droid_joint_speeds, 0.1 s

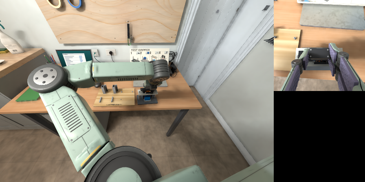R joints -33 108 78 131 103 86 -89, 637 -234 149, 55 -12 -83, -22 -98 -1, 39. Torso joints 560. Base. Camera 234 -25 552, 67 -21 -71, -30 -95 0

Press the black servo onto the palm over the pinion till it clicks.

[0.00, 0.00, 0.00, 0.00, 0.00, 0.00, 0.00, 0.77, 0.000, 0.000, 0.000, 0.00]
